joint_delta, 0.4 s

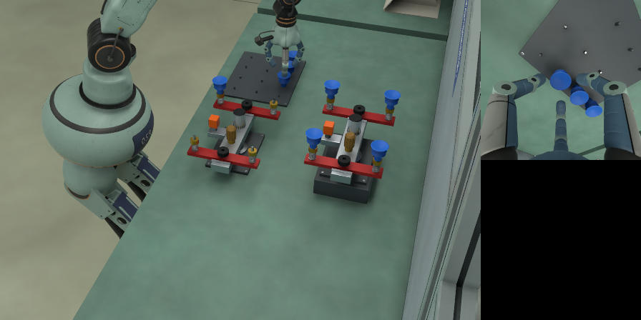R joints -28 20 100 -6 51 -75, 417 227 81, 0 0 -100, -28 96 0, 56, tips 0 -35 147, 31 18 146, -31 18 147. Torso joints 230. Base. Camera 808 -1449 1230, -23 71 -66, 96 30 -1

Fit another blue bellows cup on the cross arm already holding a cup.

R501507505499487500501t500500500i500500500m500500500
